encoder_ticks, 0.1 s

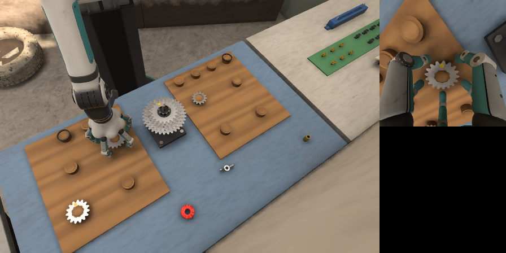R joints 8 50 108 0 22 -18, 539 -67 26, 0 0 -100, 99 16 0, 88, tips 0 -52 147, 50 -16 147, 31 42 147, -30 42 147, -50 -16 147. Torso joints 805. Base. Camera 942 21 770, -43 20 -88, 33 94 5
2140,2619,3277,2051,2295,1848,88,0,-52,147,50,-16,147,31,42,147,-30,42,147,-50,-16,147,805,0,0,2048

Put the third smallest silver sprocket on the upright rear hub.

2141,2623,3276,2051,2291,1846,73,0,-44,147,42,-13,147,27,36,147,-26,36,147,-42,-13,147,805,0,0,2048
